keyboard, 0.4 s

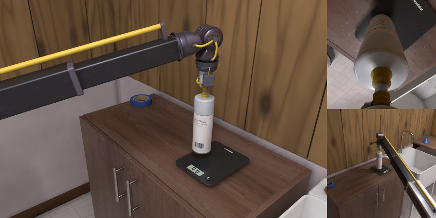R 129 355 823, 0 100 0, 99 0 10, 0. Camera 1461, 0 43 90, 100 1 0

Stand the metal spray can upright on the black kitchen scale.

> d26 f10 s11
